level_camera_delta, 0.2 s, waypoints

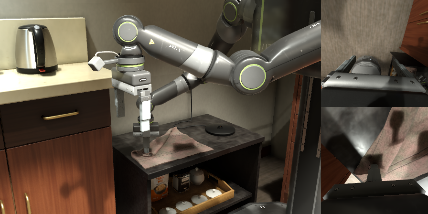R -64 597 1286, 1 100 0, 100 -1 7, 0. L -70 257 730, 0 100 0, -56 0 83, 110. Camera 1083, 0 30 95, 100 0 0

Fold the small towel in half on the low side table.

R500497499500500500502 L500500500500500500500
